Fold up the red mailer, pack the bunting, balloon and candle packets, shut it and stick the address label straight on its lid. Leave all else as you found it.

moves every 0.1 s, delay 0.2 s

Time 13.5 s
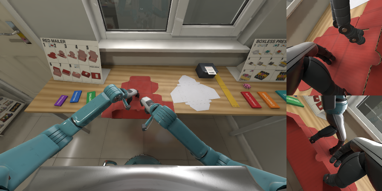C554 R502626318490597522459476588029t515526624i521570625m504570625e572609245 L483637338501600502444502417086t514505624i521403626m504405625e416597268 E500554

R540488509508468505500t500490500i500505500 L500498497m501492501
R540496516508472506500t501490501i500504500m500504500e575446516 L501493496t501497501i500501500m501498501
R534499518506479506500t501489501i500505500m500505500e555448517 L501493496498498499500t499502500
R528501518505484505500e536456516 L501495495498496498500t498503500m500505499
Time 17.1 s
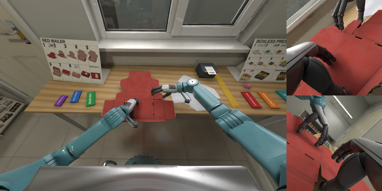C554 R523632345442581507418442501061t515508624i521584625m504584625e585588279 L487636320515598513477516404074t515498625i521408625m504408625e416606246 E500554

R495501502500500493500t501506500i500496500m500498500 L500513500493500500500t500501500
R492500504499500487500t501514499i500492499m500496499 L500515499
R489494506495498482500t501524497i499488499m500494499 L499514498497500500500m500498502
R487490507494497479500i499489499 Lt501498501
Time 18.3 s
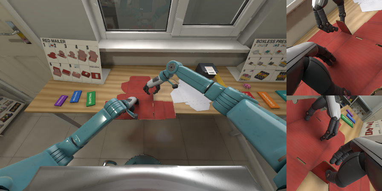C554 R515628348502600500400502500023t517533621i521566623m504575624e579572295 L487637322516599499477502403076t515500624i521408625m504410624e418605253 E500554

Rt501513495m500488498
Rt501510497i500491498m500492499 Lm499492502
Rt501511496i499490497 Lt501494501m499492502
Rt501512496i499489497m500495500
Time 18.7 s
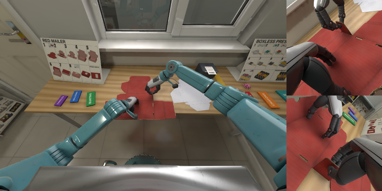C554 R516629348504600500400504500001t517543619i521557622m504562622e579571295 L487637322516599499477503403076t515500624i521408625m504410625e418605253 E500554

Rt501514495i499487496m500495500 Lm499491502
R501500495502501501500t501514494i500486495
R503498486505501502500t502516493i500485494m500494499
R503498479507501502500t502517492i499484494 Lt501494500m499491502
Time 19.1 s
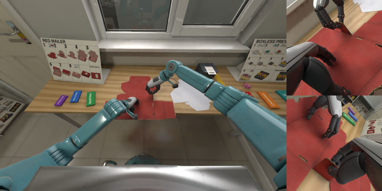C554 R516628349504600500400504500000t517544620i520556623m504557623e579571295 L487637322516599499477503403075t515499625i521408625m504409625e418605253 E500554

R502500476508500501500
R500503475510500500500t503519492i499484493m501494498 Lm499490501
R500506474512501499500
R499509475512502499500t505519491i500483492 Lt502494500m499489501
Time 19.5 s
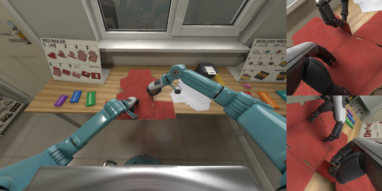C554 R517626342502599511400501502000t515543620i519555624m504556623e590574289 L487637322516599499477503403075t515499624i521408625m504410625e418605252 E500554

R499512477512503499500
R497516478511505500500
R496520480510507501500 Lm500490502
R495519485507511503500 Lt502495501
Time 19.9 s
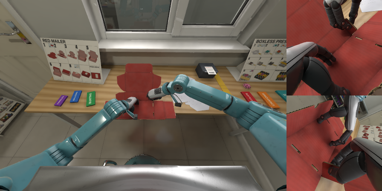C554 R516627334503595530400502506000t513543621i516555624m505556624e598577281 L487637322516599499477503403075t515498624i521408625m504409625e418605253 E500554

R494515491504516505500t507520491 Lm500490502
R492510497501520506500 L500515499
R491507501499523507500
R491504504497525507500
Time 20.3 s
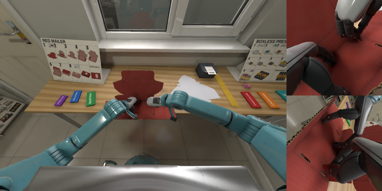C554 R514633328505591541402496522000t514543621i516555624m505556623e599586272 L487637322516599499477503403075t515498624i521408625m504409625e418605253 E500554

R492503504497524507500 Lm499489501
R495502503498516504500
R498503501498507502500
R499503501
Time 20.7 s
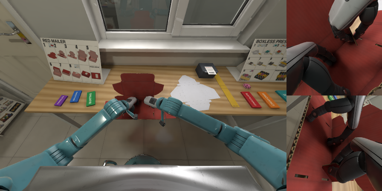C554 R511633329509592537416487553000t515543621i516555624m505556624e591596265 L487637322516599499477503403074t515498624i521408625m504409625e418605253 E500554

hold
hold
Ri503482492 Lt502496501m500489501
R500505500
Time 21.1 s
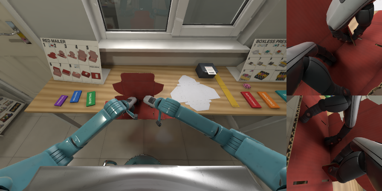C554 R511633330510593536419486558000t514543621i516555624m505556624e589597265 L487637322516599499477503403074t515498624i521408625m504408625e418605253 E500554

R500507500
R499508499i499484493 Lm500488501
R499507500
hold
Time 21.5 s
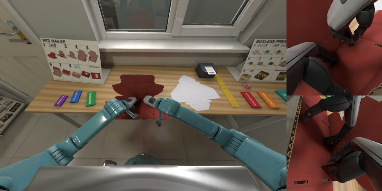C554 R511634330510593536420486558000t516543622i523554624m505556624e589598264 L487637322516599499477502403074t515497625i521408625m504408625e418605253 E500554

Rt505521489i494486493 Lt502497500
R499507499
hold
Rt508521490i500483492
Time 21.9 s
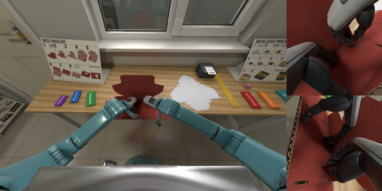C554 R510634330510593536420486558000t515543621i522554624m505556624e589598264 L487637322516599499477502403074t515497625i521408625m504408625e418605253 E500554

L497510499497501500500t501495500i500506500m500501501
R500508501 L491497498496502500500t500495500m500504500
Rt506521490i493486493 L481486499496504498500i500506500m499508500
Rt501520490i492488494m500493497 L470482500497506496500t499496500i500506500m499510500
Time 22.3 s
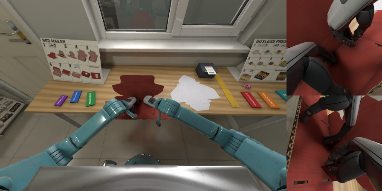C554 R510634330510593536420486558000t517542622i528553624m505556624e589598264 L486637321516599498476502403071t516495625i521411625m505407625e418605252 E500554

L458487499497509495500t500496500i500506500m500505500
R500508499i496485493 L444493496497513493500t500496500i500506500m500505500
L436497495496515491500t500493500i500505500m500505500
L436498498494516489500t500496500i500505500m500505500
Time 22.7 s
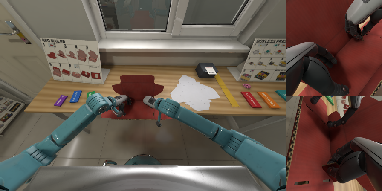C554 R510634329509593536420486558000t515543621i523554624m505556624e589598264 L472631320521598492466499406058t515490624i521418625m504417625e405600252 E500554

R500508500 L442499508493517489500t500493500i500505500m500508500
L450502524493516489500t500490500i500505500m500505500
L458505535492515489500t500490500i500505500m500505500
R500509500 L475504539493512490500t500496500i500504500m500505500
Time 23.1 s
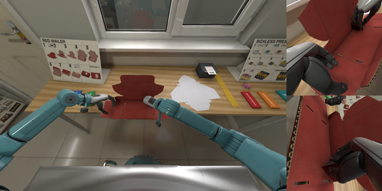C554 R510634329509593536420486558000t515543621i523554624m505556624e589598264 L446630321531593478444499417045t515484625i521424625m504424625e384584248 E500554

L491503540494509492500i500501500m500502500
L500504540495507495500t500495499i500503500m500502500
L513504531496505497500t500498500i500501500m500502500
L533506515497503498500t500495499i500503499
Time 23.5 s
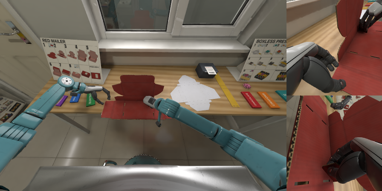C554 R510634329509593536420486558000t515543621i523554624m505555624e589598264 L438631336539585464431500427034t515478625i521428625m504429625e392583265 E500554

R501508499t504519491i497486494 L536506498t501490498i500507499m500505499
L521505485t500501500i500501500m500501500
L507503477502501500500i500499501
L503502472506504498500
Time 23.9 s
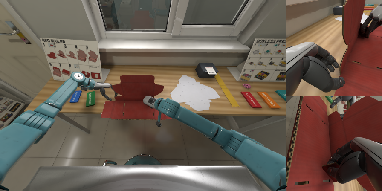C554 R510634329509593536420486558000t515543621i523554624m505555624e588598263 L449632340540582459428500430022t516470623i521434624m504432625e403583276 E500554

L508503471512509496500i500498501m500499500
L514505473517516494500i500499500
L518505479521519494500
L519503487524517497500
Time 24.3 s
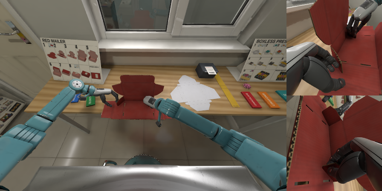C554 R510634329509593536420486558000t515543621i523554624m505555624e589598264 L452633329539586467422511438030t515475624i521430626m504431625e397588265 E500554

L515501493519511499500
L507501497509505500500
hold
hold
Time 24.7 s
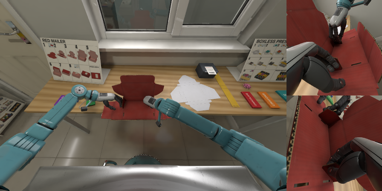C554 R510634329509593536420486558000t515543621i523554624m505555624e589598264 L458634324537592485412529461028t515476624i521432625m504432625e397591259 E500554

L502501500500500500500i501497501m501498501
R500510499 Lm501497501
Li501496501
R501511499t505519492i497487494 L502500501
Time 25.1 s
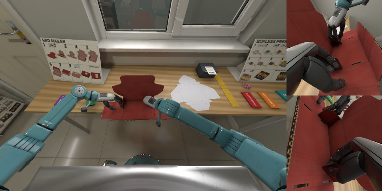C554 R510634329509593536420486558000t515543621i523554624m505555624e589598264 L458634324537592486412530462028t515476624i521432625m504432625e397592258 E500554

Lm500497500
Rt504520491i497485493 Li500496500m500496500
hold
hold
Li500496500m500496501
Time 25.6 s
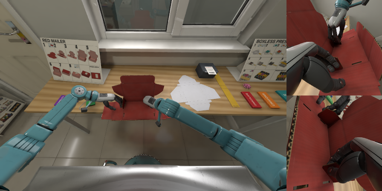C554 R510634330509593536420485558000t515543621i524554624m505555624e589598264 L458634324537592486412530462029t515476624i521432625m504432625e397592258 E500554

hold
R501512498 L494494499t500503500i500492500m500492501
L480483494499500500500
L477476490497499501500t500506500i500492500m500493500
L488476487494498501500t500506500i500497500
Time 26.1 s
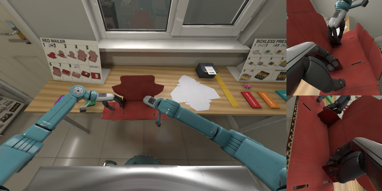C554 R510634330509593536420485558000t515543621i524554624m505555624e589598263 L457634324537592486412530462032t515476624i521429625m504429626e396591257 E500554

L505478487490496501500t500506500i500498500e487489498
L519481488485495501500t500510500i500494500m500494499
L523488482494493502500t500505500i500497500m500497499
L519496469515492505500t500509500i500492500m500492500
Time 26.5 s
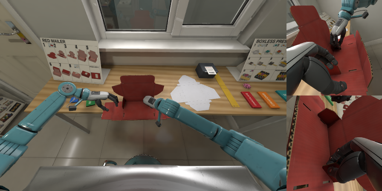C554 R510634330509593537420485558000t515543621i524554624m505555624e588598264 L454622318536591478414524455046t515483624i521422625m504422626e389586254 E500554

L514501459530492507500t500501500i499500500m500500501
L515501459535492507500t500505500i500495500m500495500
L518501462534492505500t500502500i500501500m500499500e498502434
L515501470532492502500t500506500i500494500m500494500e514512431
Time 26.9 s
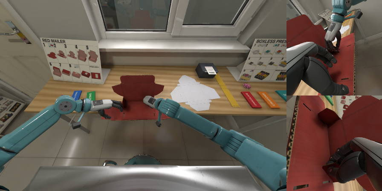C554 R510634330509593537420485558000t515543621i524554624m505555624e589598264 L461621305530595504417528451059t515490624i521416625m504416626e382583241 E500554

L509503480529491499500t500501500i500499500m500499500e523513433
L504514495520493502500t500503500i500496500m500497500e527516455
L502529511507495507500t501500500i500499500m500500499e529522486
L502532517499497511500t500501500e525524506
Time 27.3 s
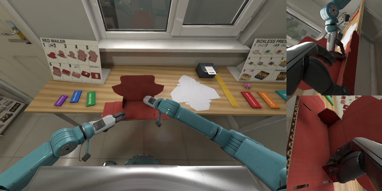C554 R510634330509593537420485558000t515543621i524554624m505555624e589598264 L467621295525584548422547458067t515494624i521413625m504412625e385586214 E500554

L502523514496499513500t500499500m500501500e519519512
L501512508496505516500e508512521
L501502505496513520500t500491500i500505500m500502500
L502498506497520520500t500497500i500503500m500503500
